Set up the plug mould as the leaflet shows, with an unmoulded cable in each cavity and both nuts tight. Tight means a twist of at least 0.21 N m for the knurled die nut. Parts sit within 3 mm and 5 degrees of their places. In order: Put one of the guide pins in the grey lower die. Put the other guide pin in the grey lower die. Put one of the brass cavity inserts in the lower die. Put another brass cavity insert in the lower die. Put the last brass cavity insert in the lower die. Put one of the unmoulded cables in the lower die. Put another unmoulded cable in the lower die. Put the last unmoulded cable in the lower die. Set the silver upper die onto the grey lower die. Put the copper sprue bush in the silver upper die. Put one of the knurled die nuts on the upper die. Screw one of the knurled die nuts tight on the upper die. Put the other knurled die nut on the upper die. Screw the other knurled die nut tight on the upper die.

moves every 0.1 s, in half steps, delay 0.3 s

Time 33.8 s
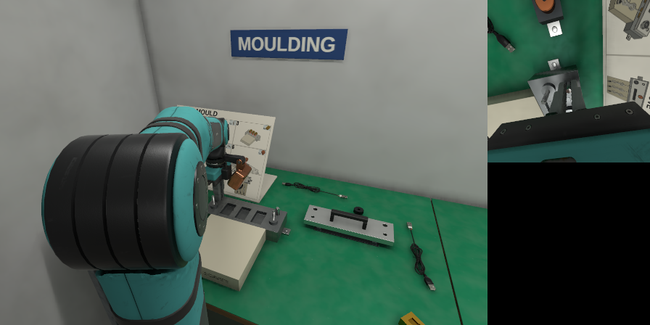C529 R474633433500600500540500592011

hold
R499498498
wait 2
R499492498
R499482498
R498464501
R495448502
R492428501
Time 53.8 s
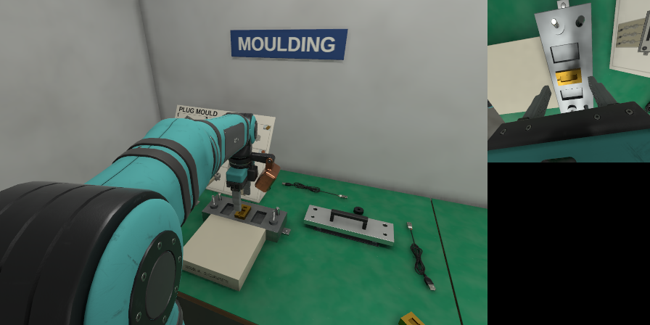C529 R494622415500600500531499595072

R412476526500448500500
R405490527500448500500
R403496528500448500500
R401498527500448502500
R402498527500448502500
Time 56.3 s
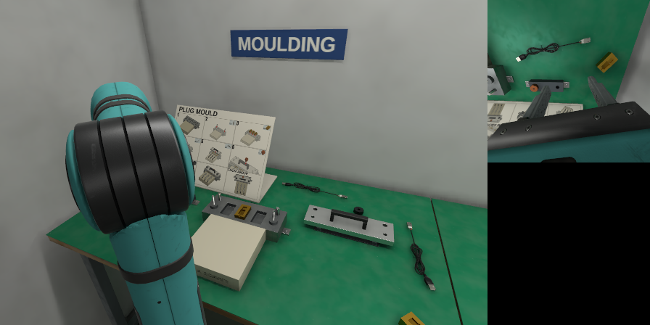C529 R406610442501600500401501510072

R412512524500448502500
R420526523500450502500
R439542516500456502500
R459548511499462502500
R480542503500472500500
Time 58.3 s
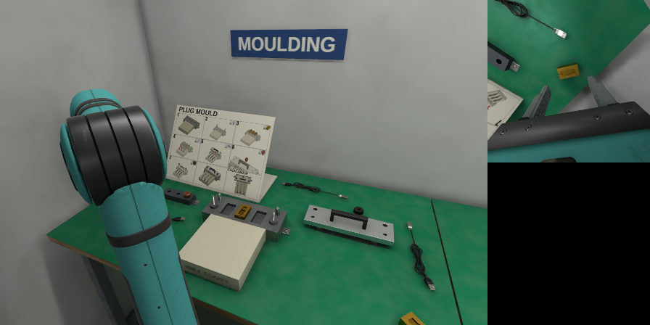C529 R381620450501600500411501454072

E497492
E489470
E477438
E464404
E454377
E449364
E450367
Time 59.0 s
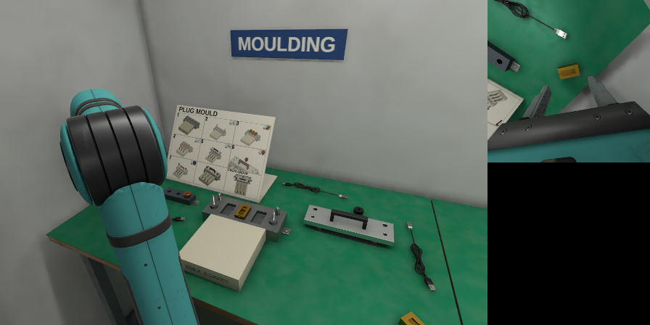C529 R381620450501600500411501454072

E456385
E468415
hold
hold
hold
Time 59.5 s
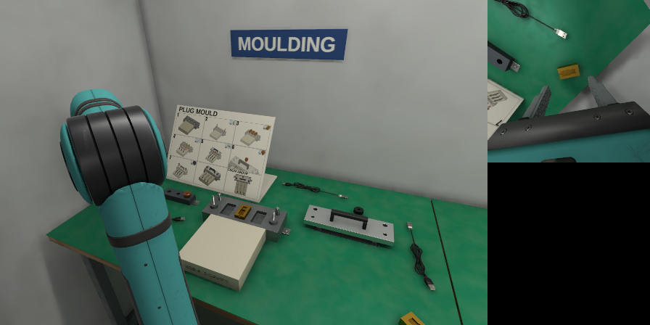C529 R381620450501600500411501454072

hold
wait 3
E502505
E509524
E521555
E534590
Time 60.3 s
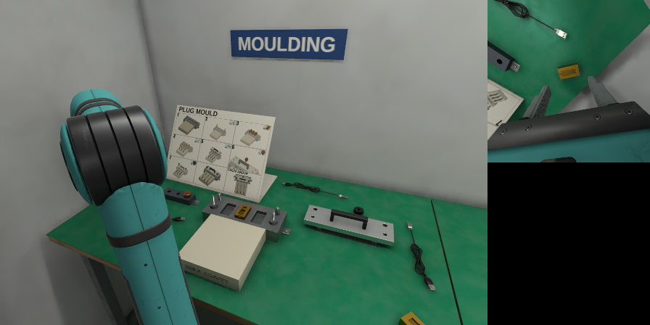C529 R381620450501600500411501454072

E544619
E550634
E551635
E546620
E535592
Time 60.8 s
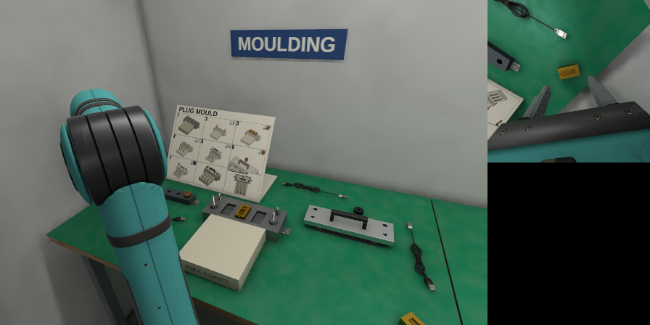C529 R381620450501600500411501454072

E521556
hold
hold
hold
hold
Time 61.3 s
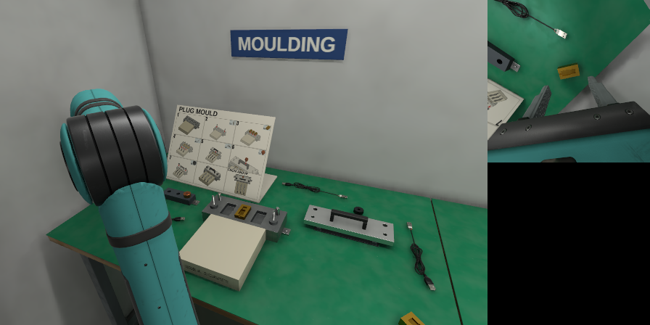C529 R381620450501600500411501454072

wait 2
R501502498
R503508499
R503520499
R503532499
R503548499
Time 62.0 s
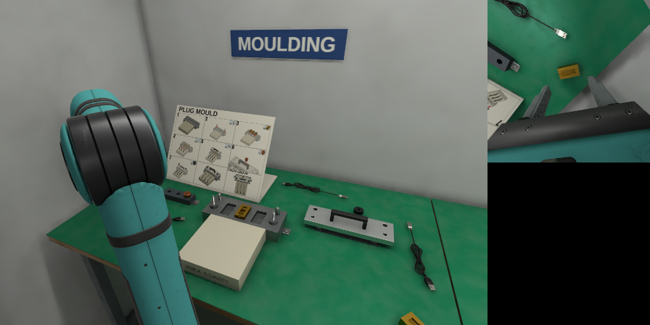C529 R381620450501600500411501454072

R503560499
R503566499
R503570499
R503564499
R503554499
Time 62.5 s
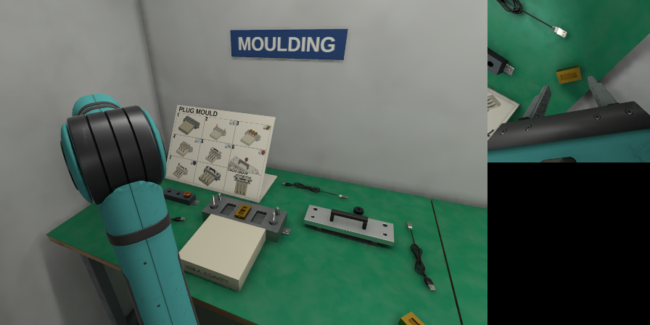C529 R381628450501600500411501454072

R503540499
R503526499
R501514498
hold
R501500498
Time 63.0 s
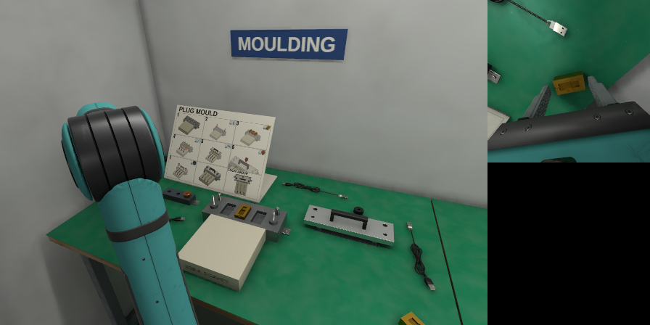C529 R381640450501600500411501454072

hold
hold
R501496498502500501460
R501496498502500501460
R502496496500500500460
R502496496500500500490
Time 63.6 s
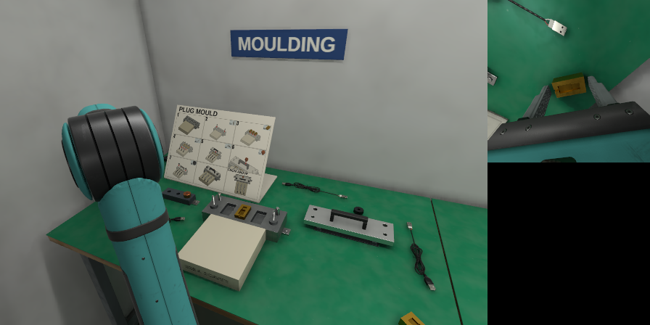C529 R381641450501600500411501454072

R501496498500500500490
R501496498500500500490
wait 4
R503492499
R503484499
R503470499
R501456498
R501440498
R501426498
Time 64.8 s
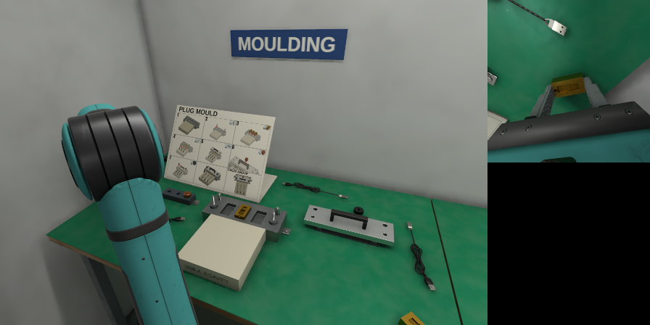C529 R381641450501600500411501454056

R502414496500502500500
R505410496500508500500
R510410494500520500500
R518414491500534500500
R535424488502546501500
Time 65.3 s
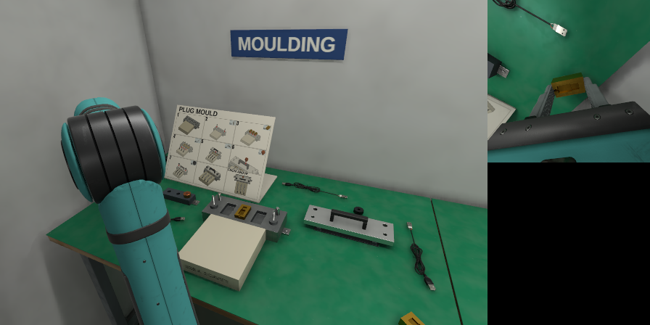C529 R381631450501600500411501454056

R553436483502552501500
R569454479500552500500
R577470475500552500500
R582484475500554500500
R584490474500554500500
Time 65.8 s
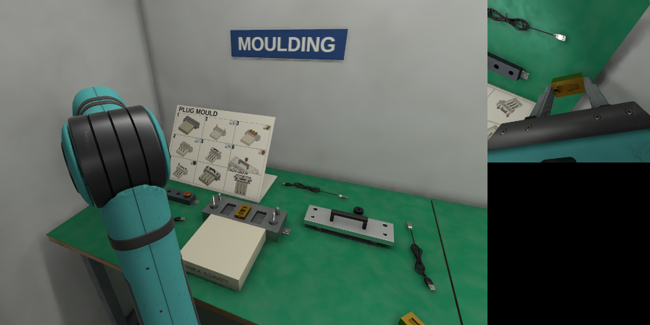C529 R387615448500600501403500478056

R583492472500554500500
R585494474500552500500
R584496473500552500500
R585494473500554500500
R584494473500554500500
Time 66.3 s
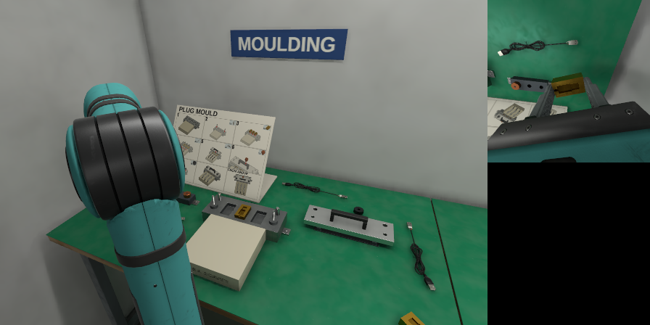C529 R400612444500600500400500510056

R584492475500554500500
R585494476500552500500
R586494475500552500500
R587496474501552497500
R586496473501554497500
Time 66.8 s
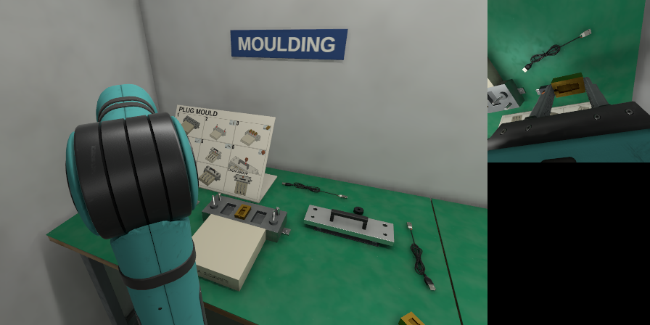C529 R418612439500600500412500547056

R586496473502554499500
R585496474500554500500
R585494473500554500500
R584496473500554500500
R584496473500552500500
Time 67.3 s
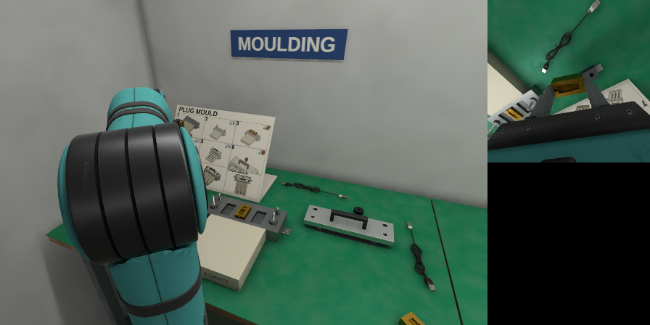C529 R433612435500600500431500573056

R584496473500552500500
R585496473498552499500
R585494473501554498500
R585496474501554498500
R585496474501554498500
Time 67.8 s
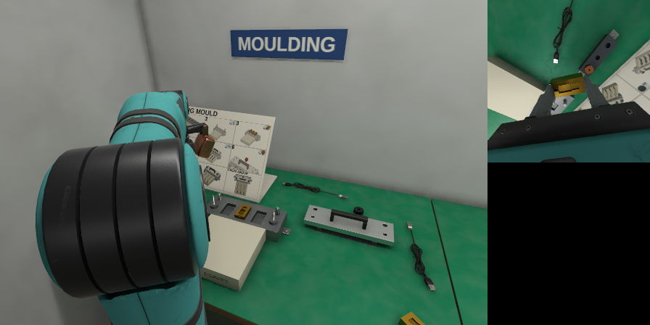C529 R449612430499600500461500592056

R584496475500554500500
R583496473500552500500
R583498473500552500500
R579506473500552500500
R570522478500554498500
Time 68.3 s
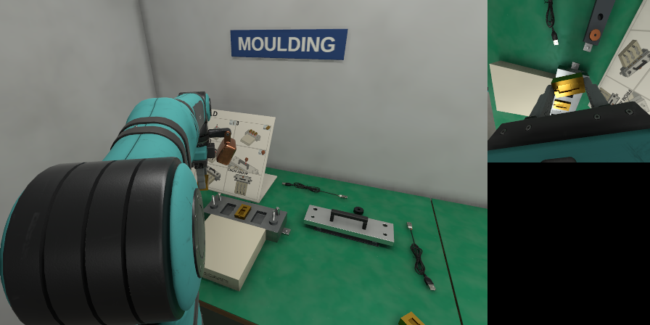C529 R465612426500600500496500600056

R556542482500552498500
R536562489500538498500
R518570492
R507568495500510500500
R503558497
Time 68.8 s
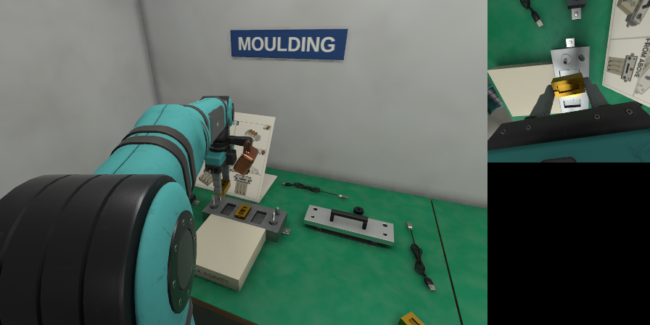C529 R480615421500600501532500595056

R501542497
R502528499
R499514498
hold
hold
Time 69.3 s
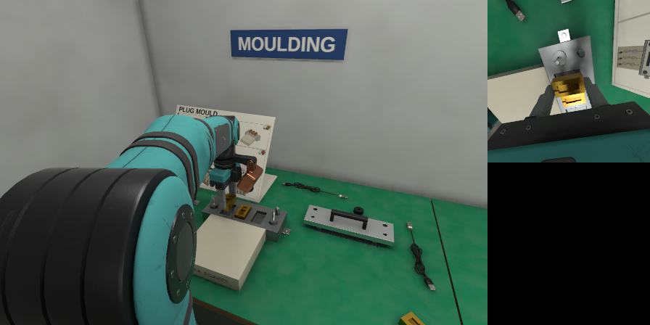C529 R482629421500600500541500591056

hold
hold
hold
hold
R497496499
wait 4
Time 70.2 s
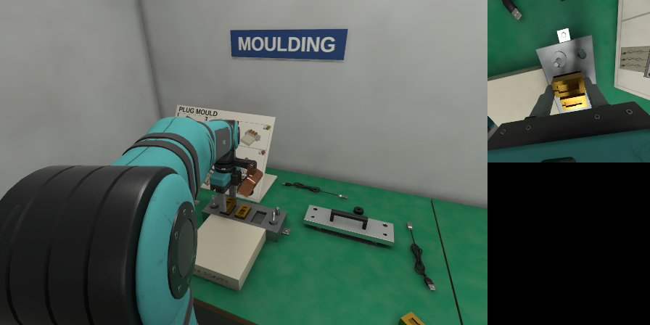C529 R482630421500600500541500591056

R501498497
hold
R501500497
R502502499
R500506500
R500510500
R499510498
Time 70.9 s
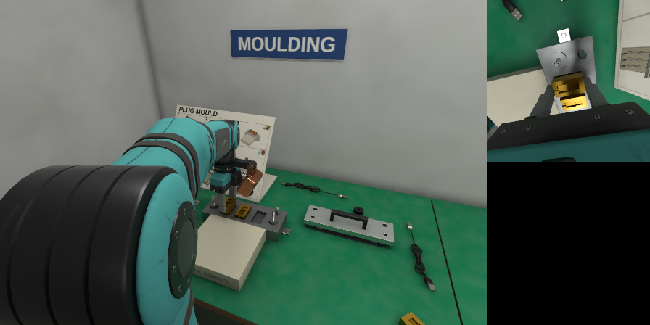C529 R482631421500600500541500591056

R499512498
R499516498
R499518498
R501512497
R501510497
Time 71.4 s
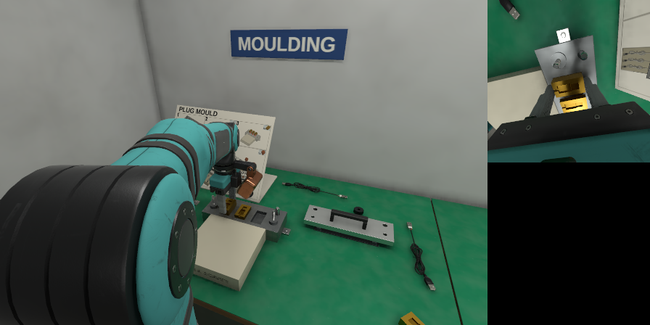C529 R482633421500600500541500591056

R501510497
R501512497
R501514497
hold
hold
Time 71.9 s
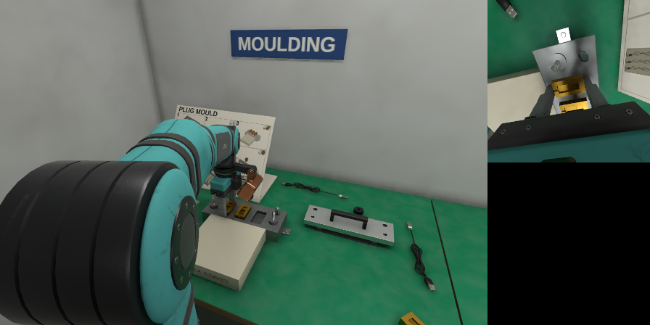C529 R482634421500600500541500591056

R499510498
R499504498
R501500497
R501496497
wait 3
R499496498500500500514
R499498498500500500505
hold
hold
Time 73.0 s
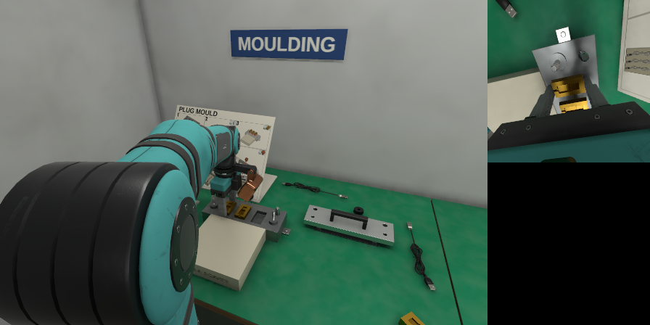C529 R482634421500600500541500591057

hold
hold
R499492498
R501482497
R499464498
R501444497
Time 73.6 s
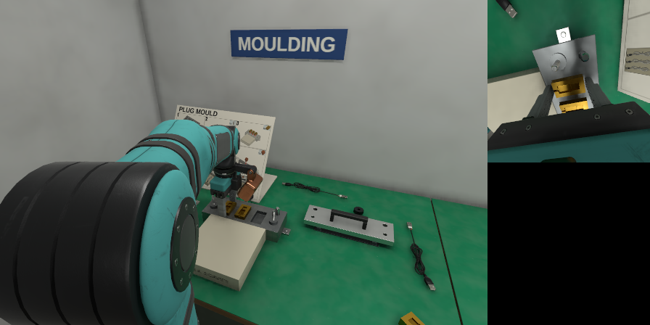C529 R482634421500600500541500591061

R502422495
R508406490500500500503
R525404473
R543414459500498500500
R562440442500492500500
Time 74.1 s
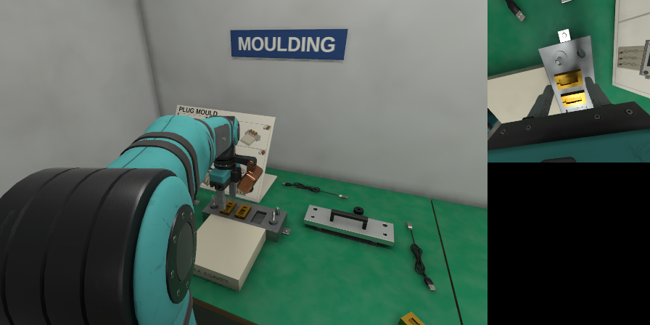C529 R482624420500600500541500591064

R576464429500486500504
R581482421500480500500
R585492417499478498500
R586496418499476498500
R588498417499476498505
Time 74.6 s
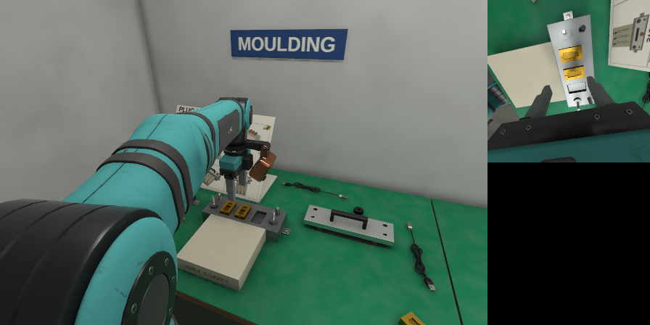C529 R493613410499600500535500594068

R589500416499476498500
R589498415499476498500
R588498415500476498500
R589498416500476498500
R589498415500476498500
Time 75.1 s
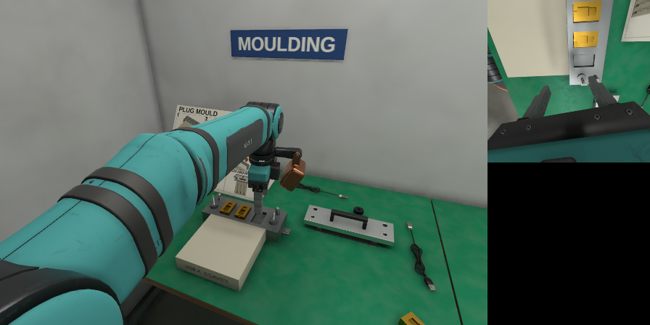C529 R509612396499600500522500598073

R589500417500476498500
R590500418500476498500
R590500417500476498500
R590500416500476498500
R591500413498474498500
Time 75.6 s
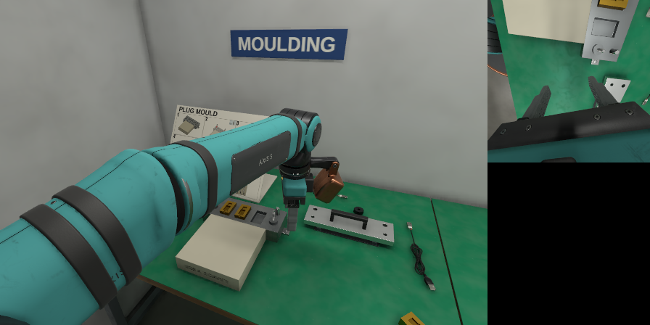C529 R525612380499600501506499600073

R592500412498474498500
R591498413498474498500
R590498414498476498500
R589498416498476498500
R590500417498476498500
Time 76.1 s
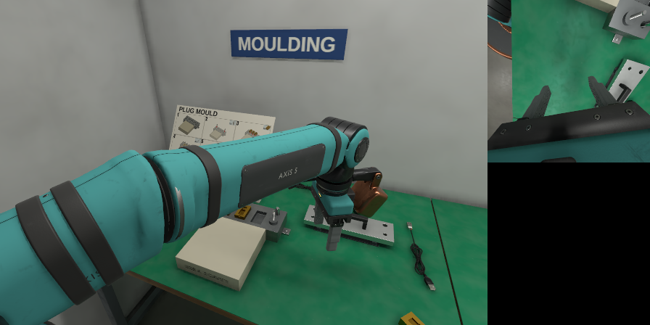C529 R543612365499600501489499599073

R591500417498476498500
R592500418498476498500
R592502416499476498500
R589506415498476499500
R586516416498476499500
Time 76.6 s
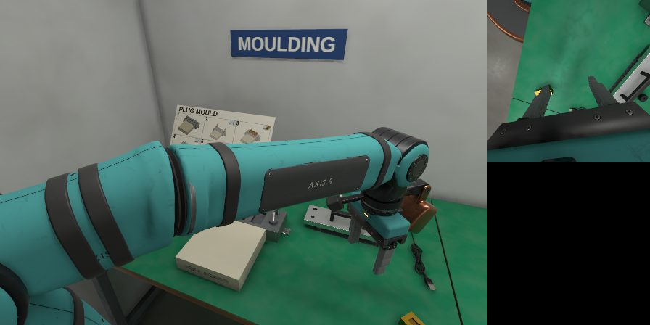C529 R560612349500600501474499596073

R578536424
R569560435
R549582451
R531596470
R514594484
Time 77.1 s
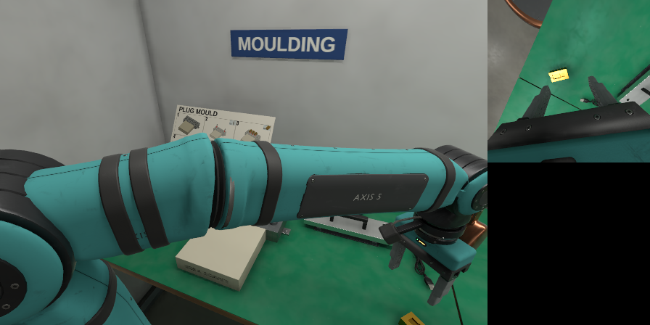C529 R576615334499600500460499592073

R505584493
R502562496
R499542497501498498500
hold
R498510499
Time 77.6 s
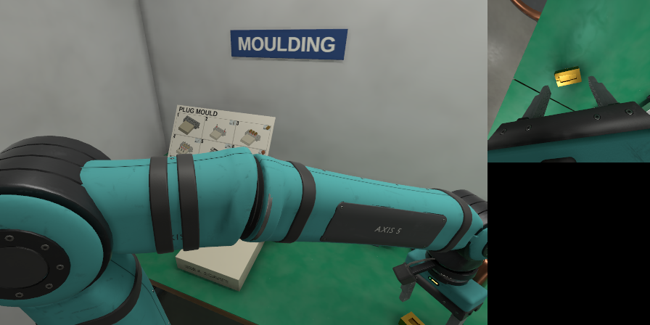C529 R581632329499600500459500591073

hold
hold
hold
R497508497500500500497
R497516497500500500495
